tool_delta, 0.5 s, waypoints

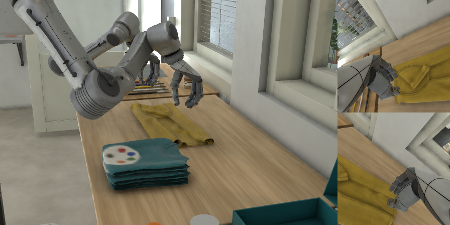R 50 412 1287, -17 98 -6, 95 18 26, 21, tips 15 32 134, 25 69 136, 7 69 135, -11 70 131. L -81 413 1535, -14 98 -11, -80 -18 -57, 24, tips 15 -31 134, 25 -71 135, 7 -71 135, -11 -71 132. Base. Camera 532, 0 33 94, 100 -1 0

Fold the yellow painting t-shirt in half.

R492500502500501500499t500501500i500500500m500499500r500500500 L508503499500499499501t500500500i500500501m500500500r500500500 B500499500
